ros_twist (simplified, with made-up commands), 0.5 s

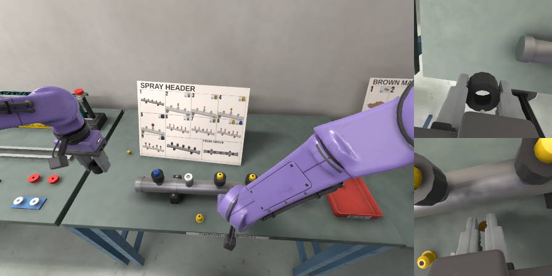R 404 -51 54, 47 1 -88, 1 -100 0, 11. L 424 344 182, 0 0 -100, 0 -100 0, 37. Base. Head 5 46. Camera 131 6 627, 69 6 -72, 8 -100 0

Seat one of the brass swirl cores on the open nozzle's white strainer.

right_twist: {linear: {x: -0.005, y: 0.128, z: 0.128}, angular: {x: 0.00, y: 0.00, z: 0.00}}
right_gripper: {position: 0.000}
left_twist: {linear: {x: 0.000, y: 0.000, z: 0.000}, angular: {x: 0.00, y: 0.00, z: 0.00}}
left_gripper: {position: 0.027}
cmd_vel: {linear: {x: 0.000, y: 0.000}, angular: {z: 0.000}}
head: {pan: 0.00, tilt: 0.00}
